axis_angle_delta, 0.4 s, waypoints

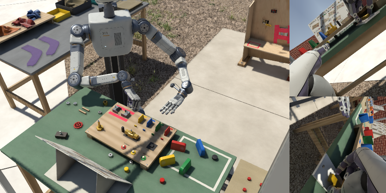R 563 53 859, 39 -34 -86, 65 76 0, 15, tips 15 26 125, 15 68 126, 6 43 74, -10 40 66, -21 39 59. L 573 291 791, 35 -42 -83, -54 64 -55, 96, tips 17 29 115, 27 -144 96, 4 -154 102, -18 -145 97, -38 -123 85. Base. Camera 1772 -57 2013, -75 12 -65, 18 98 -3

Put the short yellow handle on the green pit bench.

right position: 0.0 -0.1 -0.2; rotation: -0.58 0.76 -0.30 0.3; gripper: 1.1; thumb: 0.0 0.0 -0.1; index: 0.1 -0.9 0.0; middle: 0.0 0.0 -0.1; little: 0.1 -0.1 -0.1
left position: 0.0 0.0 0.0; thumb: 0.0 0.3 -0.2; index: 0.0 -0.2 -0.3; middle: 0.0 0.0 0.0; ring: 0.0 0.0 0.0; little: 0.0 -0.1 0.0
base: 0.0 0.0 0.0
